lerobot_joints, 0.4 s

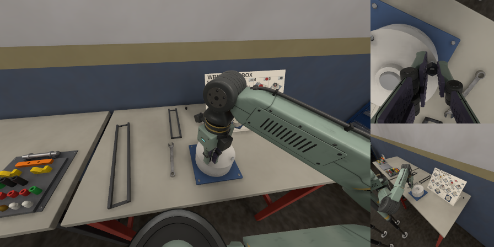R joints 101 104 -56 137 124 -102 -161, 461 -126 118, 0 0 -100, -41 91 0, 12. Torso joints 611. Base. Head -8 42. Camera 239 -12 487, 73 -10 -67, -14 -99 0
{"j1.pos": 101.1, "j2.pos": 103.5, "j3.pos": -56.1, "j4.pos": 137.0, "j5.pos": 124.3, "j6.pos": -101.7, "j7.pos": -161.0, "grip.pos": 10, "t1.pos": 610.8, "forward.pos": 0.0, "left.pos": 0.0, "turn_left.pos": 0.0, "pan.pos": -8.0, "tilt.pos": 42.1}

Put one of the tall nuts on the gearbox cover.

{"j1.pos": 100.0, "j2.pos": 103.3, "j3.pos": -57.5, "j4.pos": 137.1, "j5.pos": 123.1, "j6.pos": -100.9, "j7.pos": -160.3, "grip.pos": 0, "t1.pos": 610.8, "forward.pos": 0.0, "left.pos": 0.1, "turn_left.pos": 0.0, "pan.pos": -8.0, "tilt.pos": 42.1}
